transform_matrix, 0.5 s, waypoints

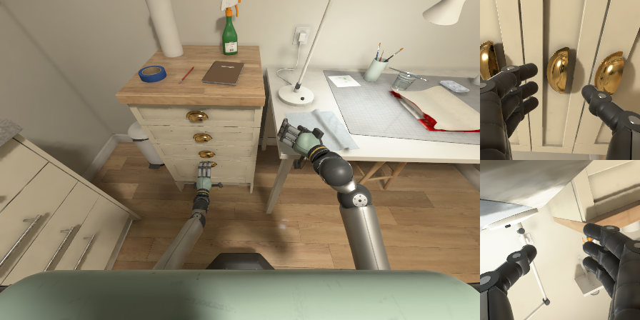R 587 -196 818, 95 25 -17, -20 95 26, 55, tips 0 -38 145, 23 35 147, 0 35 147, -23 35 147. L 642 180 488, 100 -1 0, 0 0 -100, 52, tips 0 36 145, 23 -34 146, 0 -34 146, -23 -34 146. Base. Head 0 52. Camera 127 -1 1214, 61 0 -79, 0 -100 0
right matrix: -0.226 -0.201 0.953 0.587 0.210 0.945 0.249 -0.196 -0.951 0.256 -0.171 0.818; gripper: 0.055; thumb: 0.000 -0.038 0.145; index: 0.023 0.035 0.147; middle: 0.000 0.035 0.147; ring: -0.023 0.035 0.147
left matrix: -0.015 -0.001 1.000 0.642 -1.000 -0.002 -0.015 0.180 0.002 -1.000 -0.001 0.488; gripper: 0.052; thumb: 0.000 0.036 0.145; index: 0.023 -0.034 0.146; middle: 0.000 -0.034 0.146; ring: -0.023 -0.034 0.146
base: 0.000 0.000 0.000
head: 0.000 0.907

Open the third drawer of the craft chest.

right matrix: -0.226 -0.201 0.953 0.587 0.210 0.945 0.250 -0.196 -0.951 0.257 -0.171 0.818; gripper: 0.056; thumb: 0.000 -0.037 0.145; middle: 0.000 0.036 0.146; ring: -0.023 0.036 0.146
left matrix: -0.015 -0.003 1.000 0.715 -1.000 -0.002 -0.015 0.197 0.002 -1.000 -0.003 0.491
head: -0.002 0.907
